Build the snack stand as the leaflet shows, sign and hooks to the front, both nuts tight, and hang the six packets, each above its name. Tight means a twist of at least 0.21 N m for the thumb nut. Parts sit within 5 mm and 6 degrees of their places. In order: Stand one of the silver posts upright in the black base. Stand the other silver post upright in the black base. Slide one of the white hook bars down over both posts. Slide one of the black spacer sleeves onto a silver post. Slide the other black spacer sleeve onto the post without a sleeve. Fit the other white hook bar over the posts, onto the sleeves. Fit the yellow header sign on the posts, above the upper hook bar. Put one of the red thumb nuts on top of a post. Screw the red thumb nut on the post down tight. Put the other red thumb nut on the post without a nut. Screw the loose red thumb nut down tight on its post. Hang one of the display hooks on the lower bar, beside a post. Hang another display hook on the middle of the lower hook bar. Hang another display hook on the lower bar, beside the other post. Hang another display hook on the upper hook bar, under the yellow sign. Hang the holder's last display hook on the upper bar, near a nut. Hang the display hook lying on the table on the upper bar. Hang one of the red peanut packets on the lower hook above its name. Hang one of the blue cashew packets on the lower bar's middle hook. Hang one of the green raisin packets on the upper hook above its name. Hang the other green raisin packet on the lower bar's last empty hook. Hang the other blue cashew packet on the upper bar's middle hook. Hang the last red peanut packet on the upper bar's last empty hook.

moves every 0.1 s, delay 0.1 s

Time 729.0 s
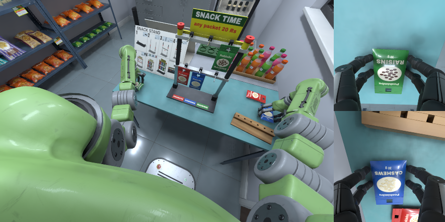C559 R661657328500600500410500543075t519453646i518544646m482544647r482454647e605585274 L446657400500600500458500409070t518545647i518459646m482458646r482544647e453603323

Rt500504500i500499500m500499500r500500499
Rt500501500i500497500m500497500r500503500
Rt500505500i500491499m500491499r500509499
Ri500490499m500490499r500510500
hold
Rt500505500m500492500
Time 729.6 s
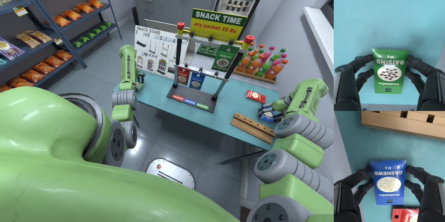C559 R661657328500600500410500543070t519455646i518541646m482541646r482455646e605585274 L446657400500600500458500409070t518545647i518459646m482458646r482544647e453603323

Ri500492500
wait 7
L501491498
L502482496501501500500
L505474493502503501500
